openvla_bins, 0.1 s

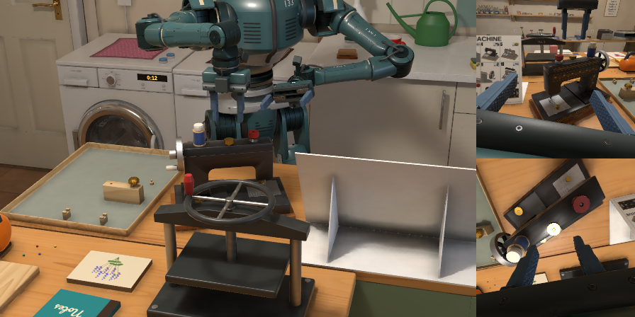R -26 -106 1693, 3 91 41, 96 8 -26, 53. L 127 -154 1909, -37 45 -81, -90 6 44, 110. Base. Camera 888, -3 -91 -42

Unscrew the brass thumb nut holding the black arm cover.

128 129 129 128 141 134 130 128 128 128 128 128 128 254 128 128 128
